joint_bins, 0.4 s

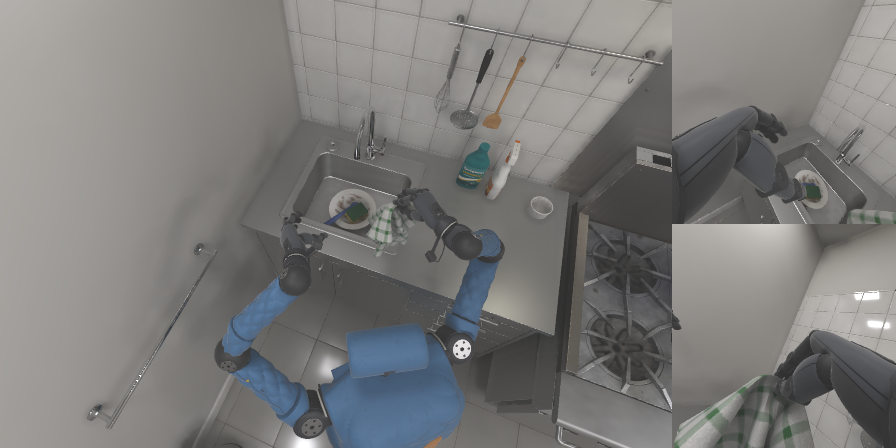R joints 133 45 -42 107 67 -93 57, 479 -209 643, 69 32 -65, 69 -3 72, 0, tips 17 36 124, 24 53 126, 6 53 126, -13 48 121. L joints 149 25 -69 83 -95 91 -70, 521 48 632, 38 -68 -62, -88 -47 -3, 75, tips 17 -1 124, 28 -93 125, 6 -93 125, -17 -93 121. Torso joints 211. Camera 60 135 1491, 45 -16 -88, -39 -92 -4

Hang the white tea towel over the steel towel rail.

131 92 109 105 109 132 139 0 128 128 128 128 128 128 128 128 128 128 128 128 129 129 129 130 126 127 143 200 128 128 128 128 128 128 128 128 128 128 128 128 127
